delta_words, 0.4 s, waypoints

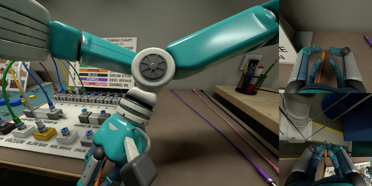R -69 203 63, -43 76 -49, -80 -6 60, 4, tips 0 -4 122, 5 0 123, 0 13 121, -13 0 121. L 31 197 502, 7 64 76, 75 -54 39, 32, tips 0 22 123, 23 0 123, 0 -23 123, -23 0 123. Base. Head 0 25. Camera 249, 0 42 91, 100 0 0

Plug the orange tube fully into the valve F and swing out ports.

R down 1 close 4t500513491i479500484m500483489r518500489 L left 6 down 35 away 10 cw 7 close 1t500500500i500500500m500500500r500500500 B500500500
